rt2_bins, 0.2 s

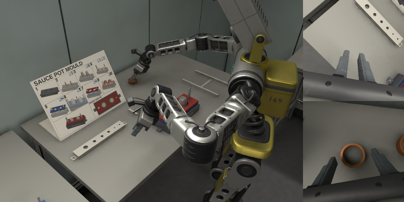R 673 -274 44, 50 1 -87, 3 -100 0, 75. L 418 302 184, 46 10 -88, 21 -98 0, 20. Base. Camera 76 1055 944, 28 -75 -60, -94 -35 1

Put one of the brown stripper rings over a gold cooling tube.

0 132 130 121 129 127 128 81 128 128 128 128 128 128 209 128 128 128
